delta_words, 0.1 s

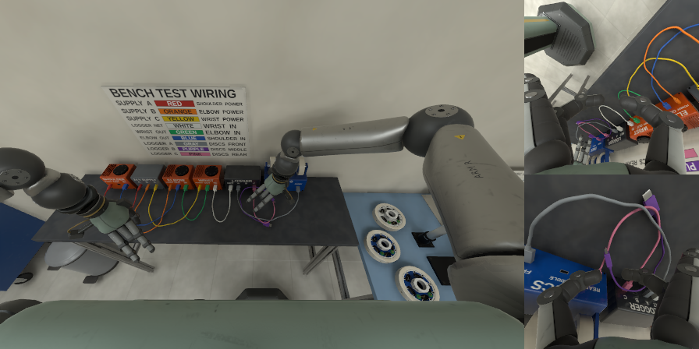R 43 626 392, -14 98 12, -83 -5 -55, 26, tips 0 -22 129, 23 100 132, 0 21 131, -23 103 129. L -387 540 217, 17 98 5, -56 6 83, 19, tips 0 19 129, 23 -101 131, 0 -17 130, -23 -102 129. Base. Head 0 51. Camera 703, 0 78 63, 100 0 0

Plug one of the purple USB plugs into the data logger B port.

R down 20 away 1 ccw 1 open 1t500500500i500504496m500500500r500500500 L right 0 open 1t500501501i500497497m500500500r500500500 B500500500 E500499
